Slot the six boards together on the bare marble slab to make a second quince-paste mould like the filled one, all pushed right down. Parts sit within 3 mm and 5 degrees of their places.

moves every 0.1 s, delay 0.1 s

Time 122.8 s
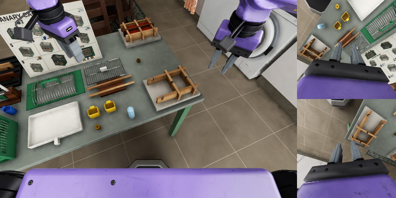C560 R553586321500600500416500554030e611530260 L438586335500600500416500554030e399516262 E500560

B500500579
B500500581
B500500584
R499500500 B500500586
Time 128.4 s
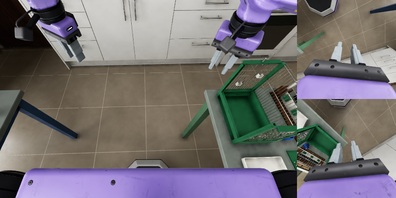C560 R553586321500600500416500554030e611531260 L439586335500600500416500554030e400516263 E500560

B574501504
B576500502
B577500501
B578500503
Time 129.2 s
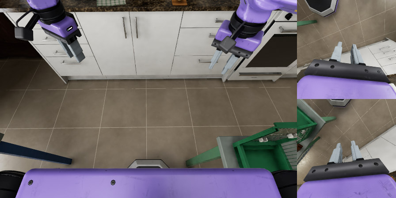C560 R553586320500600500416500554030e611531264 L439586335500600500416500554030e400516266 E500560

B575500502
B573500501
B571500503
B568500504
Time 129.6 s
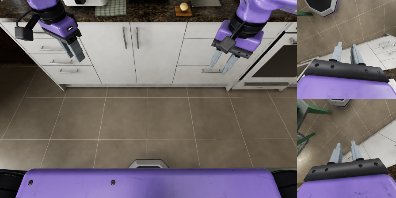C560 R553586320500600500416500554030e611530259 L439586335500600500416500554030e400516262 E500560

B565500503
B561500503
B558500503
B553500503
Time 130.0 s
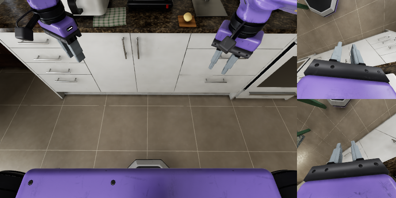C560 R553586320500600500416500554030e611530259 L439586335500600500416500554030e400516262 E500560

B549500503
B544500502
B539500502
B534500501
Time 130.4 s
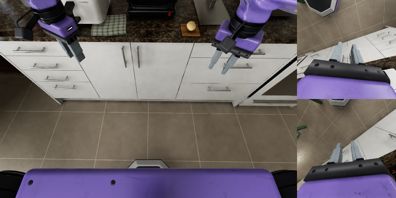C560 R553586320500600500416500554030e611530259 L439586335500600500416500554030e400516262 E500560

B528500501
B523500501
B517500501
B511500501
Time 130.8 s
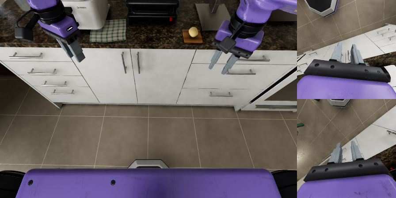C560 R553586320500600500416500554030e611530259 L439586335500600499416500554030e400516262 E500560

B505500500
B502500498
B503500494
B505500490
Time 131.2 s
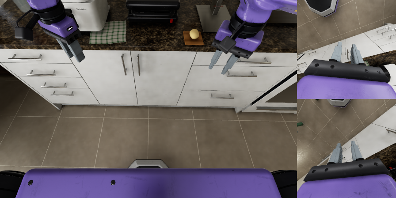C560 R553586320500600500416500554030e611530259 L439586335500600500416500554030e400516262 E500560

B508500485
B510500480
B513500476
L501500500 B515500472
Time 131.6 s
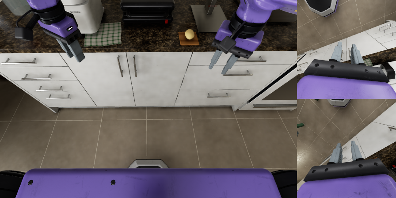C560 R553586320500600500416500554030e611531259 L439586335500600500416500554030e400516262 E500560

B517500467
R501500500 L501500501 B519500462
B522499458
B525499454
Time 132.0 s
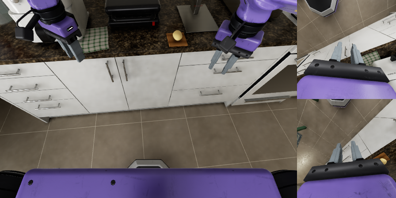C560 R554586320500600500416500554030e611531260 L439586335500600500416500554030e400516263 E500560

B527499451
B528499448
B530499443
B533498439
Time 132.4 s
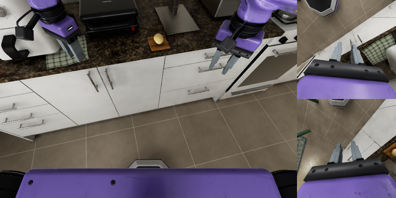C560 R554586320500600500416500554030e611531259 L439586335500600500416500554030e400516262 E500560

B535498435
B536498432
L501500501 B537498430
R501500499 L501500500 B539497427
